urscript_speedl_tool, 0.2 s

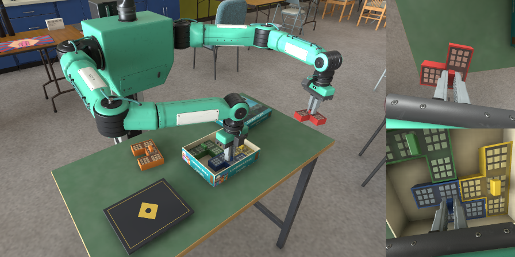R 134 635 707, 0 100 0, 79 0 61, 11. L 490 564 911, -1 100 0, -33 0 94, 11. Base. Camera 681, 0 59 81, 100 0 0

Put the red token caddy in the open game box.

speedl(in_tool([-0.002, 0.001, 0.005, 0.00, 0.00, 0.00]), a=5) # right
rq_move(194) # right
speedl(in_tool([0.000, 0.000, 0.000, 0.00, 0.00, 0.00]), a=5) # left
rq_move(255) # left
set_base([0.000, 0.000, 0.00])
